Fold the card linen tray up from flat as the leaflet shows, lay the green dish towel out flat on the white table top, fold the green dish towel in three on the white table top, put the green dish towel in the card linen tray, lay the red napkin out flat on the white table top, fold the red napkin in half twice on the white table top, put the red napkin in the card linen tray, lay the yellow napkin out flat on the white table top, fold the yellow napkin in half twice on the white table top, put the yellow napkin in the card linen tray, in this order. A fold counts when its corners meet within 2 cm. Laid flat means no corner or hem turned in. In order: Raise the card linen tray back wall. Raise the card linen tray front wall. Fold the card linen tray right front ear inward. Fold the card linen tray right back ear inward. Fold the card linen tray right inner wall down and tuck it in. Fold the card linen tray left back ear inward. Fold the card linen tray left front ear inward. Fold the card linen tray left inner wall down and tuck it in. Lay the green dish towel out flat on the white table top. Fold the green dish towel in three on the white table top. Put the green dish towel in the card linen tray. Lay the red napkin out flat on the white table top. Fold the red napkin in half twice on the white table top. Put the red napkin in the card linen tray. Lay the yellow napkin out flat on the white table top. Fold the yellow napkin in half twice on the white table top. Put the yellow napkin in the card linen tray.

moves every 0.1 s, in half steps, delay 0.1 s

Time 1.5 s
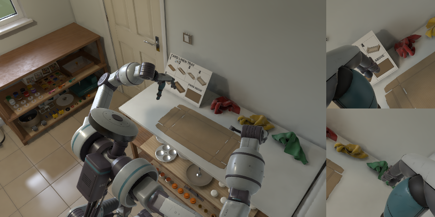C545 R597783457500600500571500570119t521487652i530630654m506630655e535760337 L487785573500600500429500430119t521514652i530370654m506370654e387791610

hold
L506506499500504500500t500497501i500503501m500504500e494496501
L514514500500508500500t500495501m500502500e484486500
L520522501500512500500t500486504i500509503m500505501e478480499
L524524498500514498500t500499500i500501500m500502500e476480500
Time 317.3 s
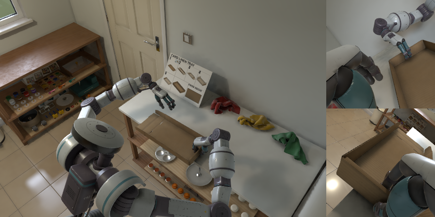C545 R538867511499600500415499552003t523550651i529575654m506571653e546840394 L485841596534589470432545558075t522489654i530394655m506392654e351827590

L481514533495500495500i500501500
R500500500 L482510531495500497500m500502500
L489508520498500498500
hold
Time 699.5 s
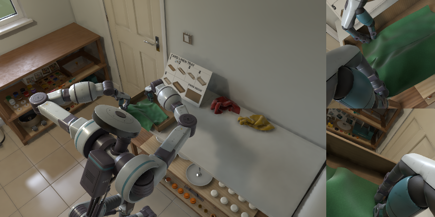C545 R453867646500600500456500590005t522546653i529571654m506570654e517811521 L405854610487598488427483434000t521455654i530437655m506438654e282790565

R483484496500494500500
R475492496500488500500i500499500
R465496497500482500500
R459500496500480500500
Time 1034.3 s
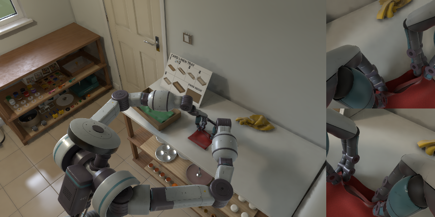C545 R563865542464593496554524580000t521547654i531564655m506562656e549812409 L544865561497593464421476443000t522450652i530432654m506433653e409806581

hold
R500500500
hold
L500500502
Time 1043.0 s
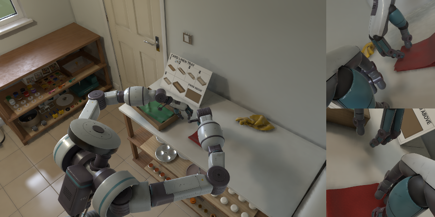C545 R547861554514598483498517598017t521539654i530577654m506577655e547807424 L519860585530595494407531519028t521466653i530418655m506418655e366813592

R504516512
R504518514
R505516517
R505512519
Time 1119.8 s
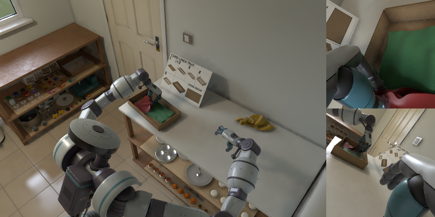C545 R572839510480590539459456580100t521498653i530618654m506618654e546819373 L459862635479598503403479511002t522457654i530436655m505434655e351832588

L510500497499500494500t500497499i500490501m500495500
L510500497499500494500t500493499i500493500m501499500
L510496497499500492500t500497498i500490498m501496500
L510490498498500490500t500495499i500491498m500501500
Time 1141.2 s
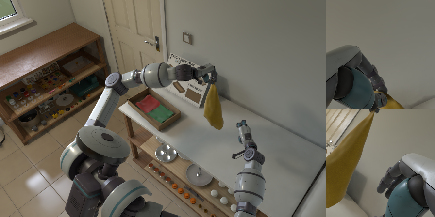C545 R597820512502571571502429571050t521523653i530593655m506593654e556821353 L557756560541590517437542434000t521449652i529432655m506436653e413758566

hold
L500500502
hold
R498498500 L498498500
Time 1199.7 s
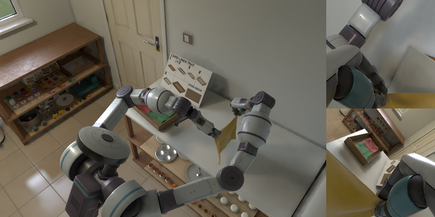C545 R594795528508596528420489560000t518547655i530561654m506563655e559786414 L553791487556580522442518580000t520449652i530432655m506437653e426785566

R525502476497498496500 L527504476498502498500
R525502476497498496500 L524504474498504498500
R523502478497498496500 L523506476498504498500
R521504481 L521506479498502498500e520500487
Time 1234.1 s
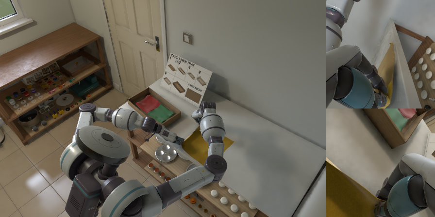C545 R548865573533594506429520568000t518547655i530561654m506563655e547809443 L505865534560577523432534565000t520449652i530432655m506437653e349827575

R493500507i500502500m500501499 L493502505
R493500507t503502499i500507501m500504500 L493502505t501509501i500496500m500492501
R493500507t504505499i500508501m500502500 L493500505t501505501i500498500m500497501
R493502507t504502498i500510498m500504500 L493500505t500505500i500496500m500496500
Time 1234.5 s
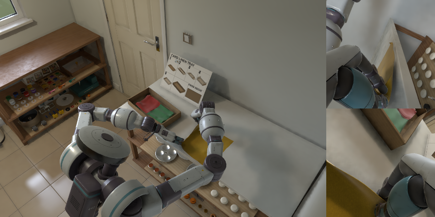C545 R546866574534594506429521568000t519547654i530563655m506566654e546809444 L504866535560577522432534565005t521455653i530429655m506429654e347826575

R491500509t504504499i501511500m501500500 L491500507t500501500i500498500m500499500
R488498512t503499499i501515499m500503500 L488500512t500504500i500495500m500495500
R484496517500500502500t501498500i500506500 L484496517t500501500i500499500m500498500
R479490519503500504500t499493500i500500499m500506500 L479488519500500502500t500504500i500496500m500496500
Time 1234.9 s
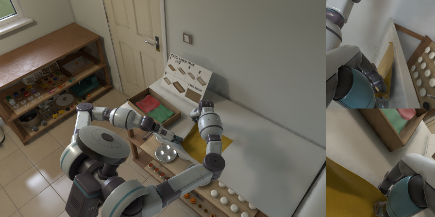C545 R544865576533594506429520568003t523549653i530578655m506568654e545809446 L502866537560577523432534565012t521458653i530425655m506426655e344825574

R475484522505500505500i500495500e494494511 L475480524502500502500t500501500i500499500m500499500
R477474520507498507500t498493500i500499500m500506500e497490507 L477472522502500502500t500505500i500496500m500496500
R482466517507498507500t499496500i499500500m500503500 L482468515502500502500t500502500i500499500m500499500
R490462512507500507500t499494500i500504500m500505500 L489466510t500505500i500496500m500496500
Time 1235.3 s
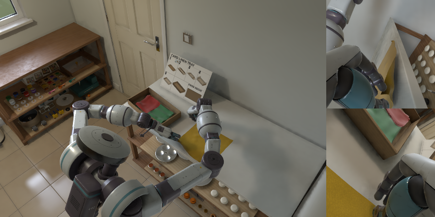C545 R539861581529595510428515568012t522542653i530575655m506574654e544808449 L497861541559577524432532565019t521462653i530422655m506422654e339820574

R495464505507500507500t500498500i500502500m500502500 L495464507500500502500t500501500i500499500m500499500
R500466502507500507500t500495500i500505500m500505500 L499466504500500502500t500504500i500496500m500495500
R502468500505500505500t500498500i500502500m500502500 L500468502t500501500i500499500m500498500
R502470500505500505500t500495500i500505500m500505500 L500470500t500504500i500496500m500496500
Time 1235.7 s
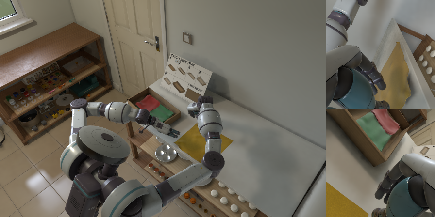C545 R538854582525596514428508569021t521537653i530579654m506579654e544807448 L496854542558578524431531566025t521465653i530419655m506419654e338816575

R502470498505500503500t500498500i500502500m500502500 L500472500t500501500i500499500m500499500e503482504
R502474498505500503500t500496500i500504500m500504500 L500472498t500503500i500497500m500498500
R504476497503500504500 L502476498
R502486498 L502484500
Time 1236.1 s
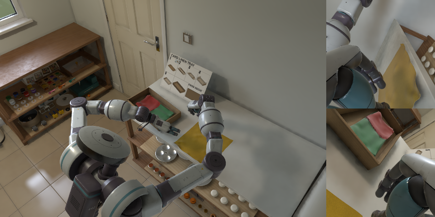C545 R538848582522596517428504569029t521534653i530583655m506583654e545806446 L496848542558578524431531566030t521467653i530417655m506417655e338813575

Lm500499500
hold
R500500500
hold
B494505500
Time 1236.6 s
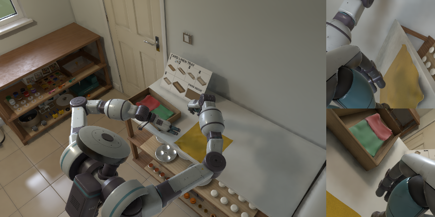C545 R539847582522596517427504569031t521532653i530584655m506584654e546806446 L496847542558578524431531566032t521468653i530416655m506415655e338812576

B483513500
B472522500
B466527500
B466527500
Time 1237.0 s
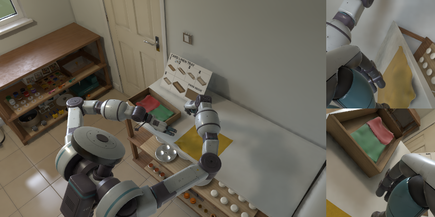C545 R530847581521596517427503569031t521532653i530584655m506584654e538806445 L487847541558578524431531566032t521468653i530416655m506415655e331812575

B472522499
B482514499
hold
hold
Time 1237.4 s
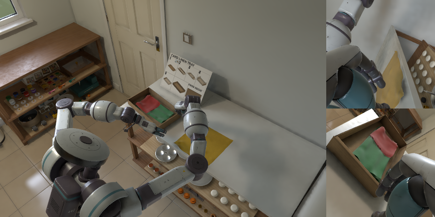C545 R515846579522596517428504569031t521532653i530584655m506584654e523806444 L473846540559577524432531566032t521468653i530416655m506415655e316812573

hold
hold
hold
hold
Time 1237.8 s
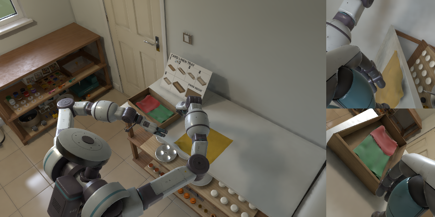C545 R517847579521596517428504569031t521532653i530584655m506584654e524806443 L474847540558578524431531566032t521468653i530416655m506415655e316812573

hold
hold
hold
hold
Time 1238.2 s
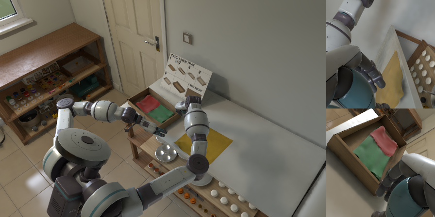C545 R517847579522596517428504569031t521532653i530584655m506584654e523806444 L474847540558578524431531566032t521468653i530416655m506415655e316812573

R509494478502508502500t500499500i500501500m500501500 L500498500496492501500
R517490455505516505500 L500498500492486501500t501501500i500499500m500499500
R525486440505520507500t500498501m500501500 L504498497492482499500
R525488438505520509500i500501500m500501500 L504496497492480499500t500502500i500498500m500499500
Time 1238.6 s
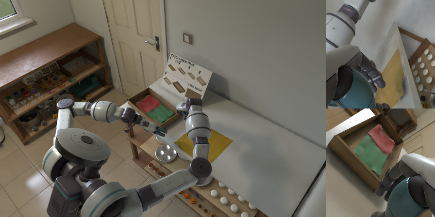C545 R519846573521596518433501574033t521532653i530585655m506585654e526806438 L474847540556579525427533560033t521469653i530415655m506415655e316813573

R523490438507522509500m500501500e536502418 L502498498490480500500t500501500i500499500m500499500
R525492436507522509500t501499500i500501500m500501500e533502412 L502500500490478500500t500501500i500499500m500499500
R526490429507524509500i500501500m500501500e529502409 L504500497490476502500
R527492425508526511500e526504407 L504498497488476502500t500502500i500499500m500499500
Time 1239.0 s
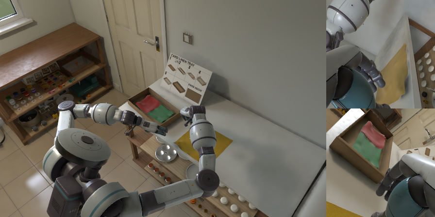C545 R523843560518596519445493584035t521530653i530586655m506586654e534807421 L474847540552581527419537546036t521470653i530414655m506414655e317818573

R528496421508528511500t500499500i500501500m500501500 L504500497488474500500i500499500m500499500
R528500417508530511500t500499500i500501500m500501500 L504502499488472500500i500499500m500499500
R529496415508530511500t500498500i500502500m500502500 L506498499486470500500t500501500i500499500m500499500
R531498410508532513500i500501500 L506498497486470500500t500501500i500498500m500498500
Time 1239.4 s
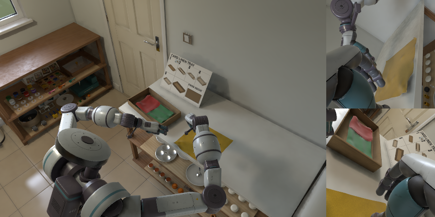C545 R529842544516596522465485592037t521529653i530587655m506587654e539809400 L475847539546584528412540526038t521471653i530413655m506413655e320823572

R531500408508534513500t500498500i500502500m500502500e505502388 L506498497486468500500t500502500
R527500409510534513500i500501500e499498387 L508498497486468500500
R525502409512534510500t500498500i500502500m500502500 L508500497486468498500t500502500i500498500m500498500
R523504410513534508500i500501500m500501500 L509502495487470496500
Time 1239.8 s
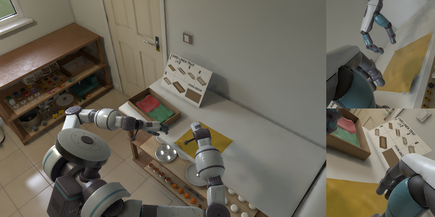C545 R535842525513596525490476597041t521527653i530589655m506589654e540810377 L476846539540587528409542501042t521473653i530411655m506411655e326829572

R521514410515532504500t500497500i500502500m500502500 L509508493489472494500t500502500i500498500m500498500e536536495
R519516414515532504500t500499500i500501500m500501500 L511512492491474491500e535536493
R514518419515532504500t500498500i500502500m500502500 L513514492493474491500t500502500i500498500m500498500
R511520424514530502500m500501500 L515516492493474493500i500499500m500499500
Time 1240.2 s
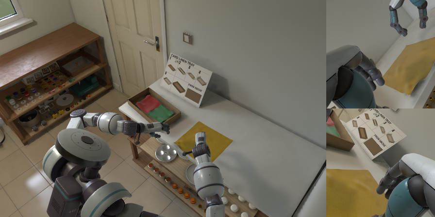C545 R539844507516593532514466593045t521525653i530591655m506591654e536812354 L478848538539587528413546480046t521475653i530409655m506409655e333836571

R510524430512528502500t500497500i500502500m500502500 L515518490493476493500t501502500i500498500m500498500
R512528435512526502500t500499500i500501500m500501500 L517518489493478493500i500499500
R509528442510526502500t500498500i500502500m500502500e475502439 L517520491495480493500t500502501i500498500m500498500
R506528445510524500500i500501500m500501500 L515520492495480495500i500499500
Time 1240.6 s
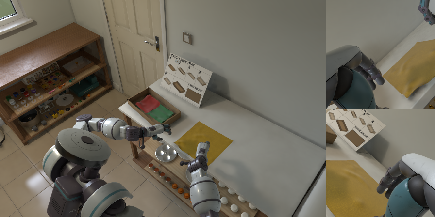C545 R541849493521590537532457585049t521523653i530593655m506593655e530815337 L481851536540587529421548463049t522477653i530407655m506407655e340845568

R505526451510522500500t500498500i500502500m500502500 L515518490495482495500t500502500i500498500m500499500
R505524453510522500500i500501500m500501500 L515518490495484495500i500499500
R506524457508520501500t500498500i500502500m500502500 L515518490495484495500t500502500i500499500m500499500
R502522461508518501500m500501500 L513516492495484495500t500501500i500499500e530524487
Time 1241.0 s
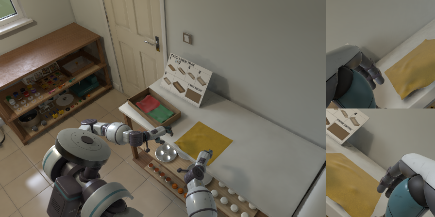C545 R543854483527588540545452575052t521522653i530594655m506595655e525815326 L484855534539587530428550451053t521479653i530405655m506406655e347853564

R502514475 L507510495e521514493
R501506492502504500500 L502504498e508504499
R500500500
hold
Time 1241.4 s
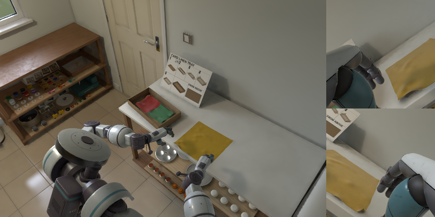C545 R543856478529586541550449570054t521521653i530596655m506595655e522815322 L485856533539587531432550446054t521479653i530405655m506405655e352857562

hold
hold
R502500500
R502500498
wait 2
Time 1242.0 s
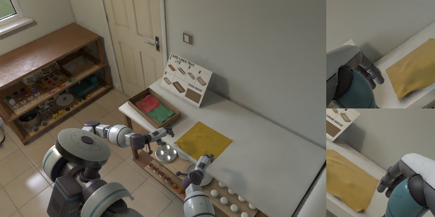C545 R543856478529586541550450570054t521521653i530596655m506595655e522815322 L485856533539587531432550446054t521479653i530405655m506405655e352856562

hold
R501510508
R500518514500498500500
R500526516500494502500
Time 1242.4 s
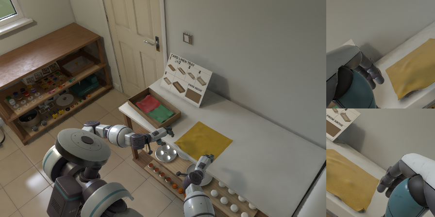C545 R543857479529586541550450570054t521521653i530596655m506595655e522815322 L485856533539587531432550447054t521479653i530405655m506405655e352856562

R500528516500494502500
R500534516500494500500
R498536516500494500500
R498538512500494500500e504512512
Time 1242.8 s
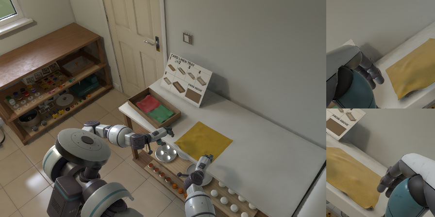C545 R543864482527587542547450573054t521521653i530596655m506595655e523819325 L485856533539587531432550446054t521479653i530405655m506405655e352856562

R493536509500496500500e502510510
R495530507
R496524503
R500518498
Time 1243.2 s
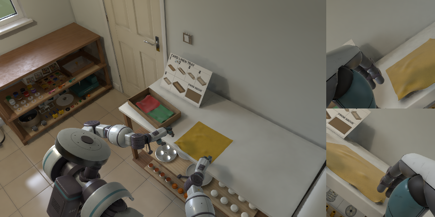C545 R542870484526587543546450574054t521521653i530596655m506595655e524821327 L485856533539587531432550447054t521479653i530405655m506405655e352856562

R501510496
R501504492
R498502490
R500502486
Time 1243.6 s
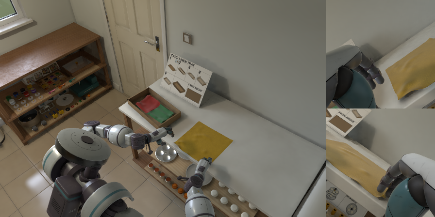C545 R543872483526587543546450574054t521521653i530596655m506595655e523822326 L485856533539587531432550446054t521479653i530405655m506405655e352856562

R502504484
R502502484
R498502486
R498502486
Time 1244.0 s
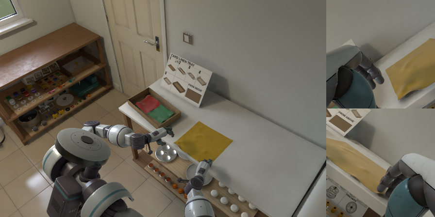C545 R542873480526587543546450574054t521521653i530596655m506595655e522821324 L485856533539587531432550447054t521479653i530405655m506405655e351856562

R500502488
R502500490
R501500492
hold
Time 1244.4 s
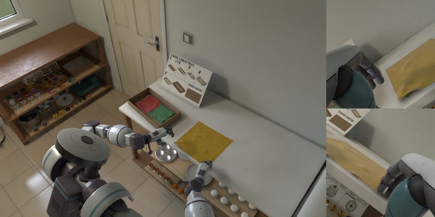C545 R542873478526587543546450574054t521521653i530596655m506595655e521819321 L485856533539587531432550447054t521479653i530405655m506405655e351856562

R500500498
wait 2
R500502500
hold
R500504500
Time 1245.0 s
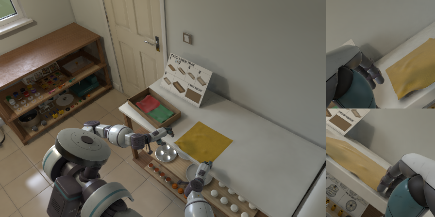C545 R542873477526587543546450574054t521521653i530596655m506595655e521819321 L485856533539587531432550446054t521479653i530405655m506405655e352856562

R500504500
R500506500
hold
hold
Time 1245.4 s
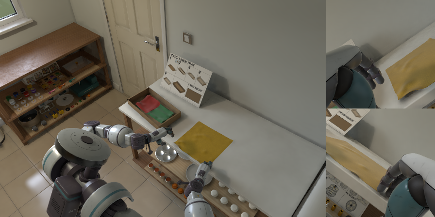C545 R542874477526586543546450573055t521521653i530596655m506596654e521819321 L485856533539587531432550447054t521479653i530405655m506405655e352856562

hold
hold
Rm500499500
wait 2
R500494500
R500484498
R502474500
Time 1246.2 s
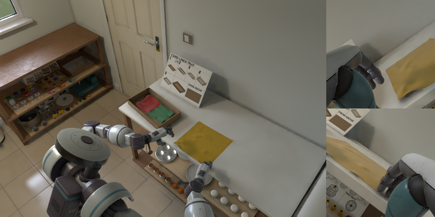C545 R542873477526586543546450573055t521520653i530596655m506595654e521819321 L485856533539587531432550446054t521479653i530405655m506405655e352856562

R500470502
R499468508
R498470514
R499474518
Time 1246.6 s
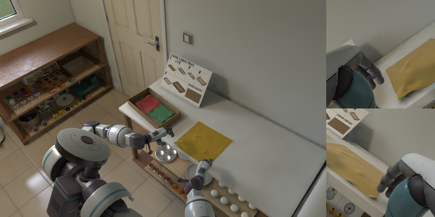C545 R542867478526587543546450574054t521520653i530596655m506595654e521817321 L485856533539587531432550447054t521479653i530405655m506405655e352856562

R499480518
R498490512
hold
hold
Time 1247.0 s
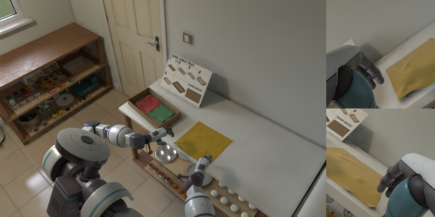C545 R542864481526587543546450574054t521520653i530596655m506595654e522818323 L485856533539587531432550446054t521479653i530405655m506405655e352856562

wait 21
R497500507502502498500t501498500i500501500m500502500 L511508494500498498500t500502500i500498500m500498500
R494502513502506498500 L524514488502496498500t500501500i500499500m500499500
R491506520504508497500t500497500i500503500m500504500 L532522485504496497500t500504500i500497500m500496500
R489508522506508497500t500499500i500501500m500501500 L532524487505496495500t500501500i500499500m500499500
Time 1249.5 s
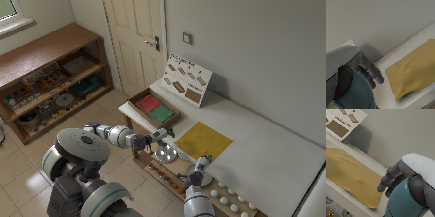C545 R541864482528586543546449572057t521519653i530596655m506597654e523820325 L487858532540586532433551446056t521480653i530403655m506404655e354858560

R487512520505510495500t500496500i500504500m500504500 L532530485505496495500t500504500i500496500m500496500
R487514518505510495500t500499500i500501500m500501500 L528534486505494495500t500501500i500499500m500499500e528526482
R492518513505512495500t500496500i500504500m500504500 L523536488503494493500t500504500i500496500m500496500
R496520511506510497500t500499500i500501500m500501500e501528520 L517538493503496493500t500501500i500499500m500499500
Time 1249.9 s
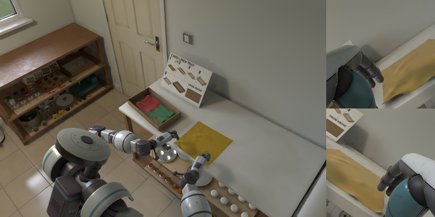C545 R539866486533584544550445567063t521516653i530599655m506600654e524826330 L494863529541584536437555445062t521483653i530401655m505400655e361864556

R499524506504508497500t500496500i500504500m500504500e500520512 L510536498503498495500t500504500i500496500m500496500
R499528504504504497500t500499500i500501500m500501500e497516507 L505536503504498497500t500501500i500499500m500499500
R500532502t500496500i500504500m500504500e496518503 L503534504t501504500i500496500m500496500
R502532502502500498500t500495500i500504500m500504500 L502530502502500498500t501505500i500496500m500496500
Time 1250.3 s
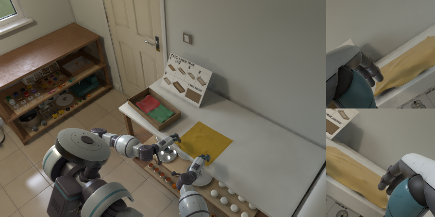C545 R539870488537582545553442563068t521514653i530602655m506603654e524831333 L497871529543582539440558445068t521486653i530398655m505397655e361868553

R502524500t500496500 L500518502
hold
Lt500501500
hold
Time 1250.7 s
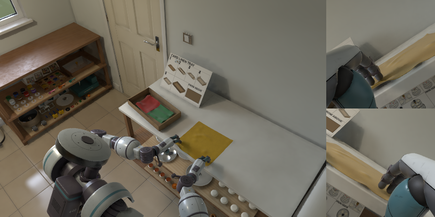C545 R540875488537581545552441562076t521510653i530606655m506606654e523834333 L497875529544581540440559445076t522490653i530394655m505394655e359870553

hold
L500502500
hold
R498498502
hold
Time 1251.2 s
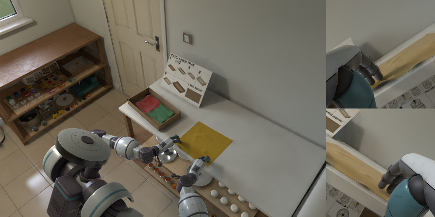C545 R539875488537581545552441562076t521510653i530606655m506607654e523834333 L497875529544581539440559445077t522491653i530394655m505394655e359870552

hold
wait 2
R500504500 L500504500
R500508500 L500508500
R500510500 L500510500
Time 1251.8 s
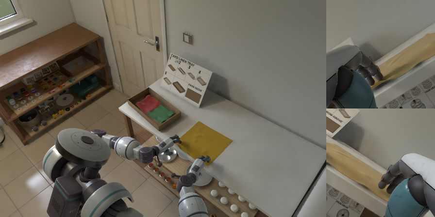C545 R539875488537581545552441562076t521510653i530606655m506607654e523834333 L497875529544581539440559445077t522491653i530394655m505394655e359870552

R500506500 L500506500
R500504500 L500504500
R500504500 L500504500
R500504500
